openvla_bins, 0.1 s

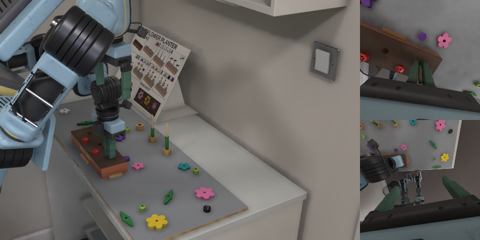R -171 -84 1187, -1 90 44, 65 34 -68, 110. L -214 101 1428, -1 90 44, 65 34 -68, 11. Base. Camera 784, 1 -90 -44

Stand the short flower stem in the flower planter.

128 128 128 128 128 128 255 128 128 128 128 128 128 92 128 128 128
